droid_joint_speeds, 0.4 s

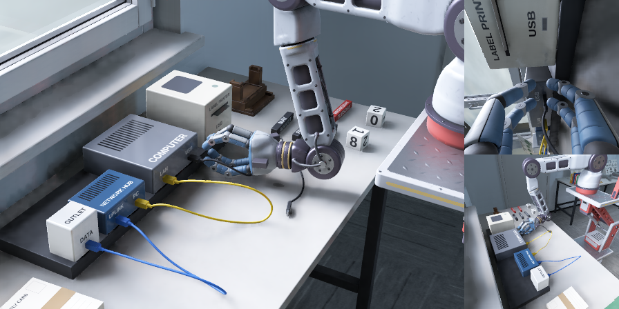R joints 16 89 114 148 105 -11, 745 -22 799, 96 26 -9, -9 -1 -100, 16, tips 18 -16 147, 18 16 147, -18 16 147, -18 -17 147. Torso joints 537. Base. Camera 3 1244 1661, 41 -75 -51, -87 -49 2

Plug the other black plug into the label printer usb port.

[0.10, -0.15, 0.29, -0.12, 0.09, -0.12, 0.86, 0.000, -0.003, 0.001, 0.000, 0.000, 0.000, 0.000, 0.000, -0.002, 0.000, 0.000, 0.000, 0.000, 0.000, 0.000, 0.000]
